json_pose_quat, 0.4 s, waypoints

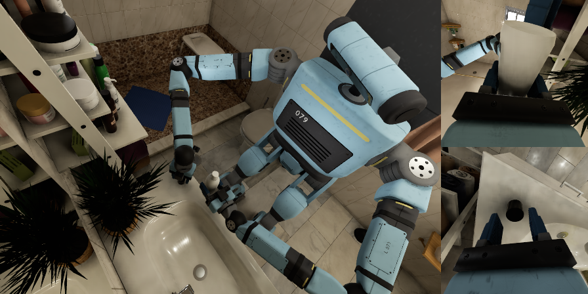R 534 -223 51, 0 0 -100, -57 82 0, 50. L 493 -107 152, -4 -100 0, 100 -4 0, 49. Camera 794 94 897, -48 -34 -81, -77 61 21
{"right": {"position": [0.534, -0.223, 0.051], "rotation": [0.002, 0.299, -0.954, 0.001], "gripper": 0.050}, "left": {"position": [0.493, -0.107, 0.152], "rotation": [0.490, 0.508, 0.492, -0.510], "gripper": 0.049}}

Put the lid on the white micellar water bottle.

{"right": {"position": [0.534, -0.223, 0.019]}, "left": {"gripper": 0.039}}
